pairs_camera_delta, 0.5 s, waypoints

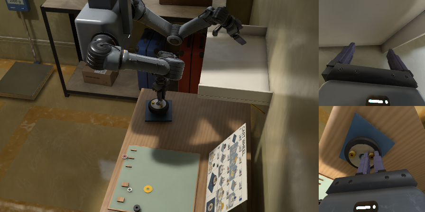R 11 -50 2044, 2 73 69, 73 -48 49, 17. L 441 -383 1841, 66 32 68, -5 -88 47, 94. Base. Camera 1459, -2 -73 -69

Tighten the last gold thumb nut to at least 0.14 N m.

R: position x=+0 y=+1 z=+1 rotation rx=+1.0 ry=+43.5 rz=+41.3 grip=-17 | L: position x=+0 y=+0 z=+0 | base forward=+0 left=+0 turn_left=+0.0
